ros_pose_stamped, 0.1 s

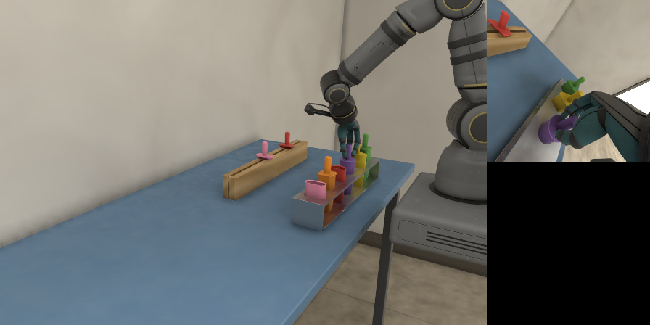R 359 -73 124, -3 1 -100, -17 -99 0, 18, tips 12 25 104, 20 55 105, 5 56 105. Base. Camera 7 1024 452, 50 -81 -30, -85 -53 1
pose: {position: {x: 0.3589, y: -0.0727, z: 0.1243}, orientation: {x: -0.996, y: 0.086, z: 0.013, w: 0.001}}
gripper: {position: 0.0184}
thumb: {thumb_x: 0.0123, thumb_y: 0.0246, thumb_z: 0.1042}
index: {index_x: 0.0204, index_y: 0.0547, index_z: 0.1054}
middle: {middle_x: 0.0050, middle_y: 0.0564, middle_z: 0.1054}
base: {forward: 0.0000, left: 0.0000, turn_left: 0.000}

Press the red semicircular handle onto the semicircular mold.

gripper: {position: 0.0266}
thumb: {thumb_x: 0.0123, thumb_y: 0.0199, thumb_z: 0.1047}
index: {index_x: 0.0204, index_y: 0.0591, index_z: 0.1054}
middle: {middle_x: 0.0050, middle_y: 0.0591, middle_z: 0.1053}
base: {forward: 0.0000, left: 0.0001, turn_left: 0.000}
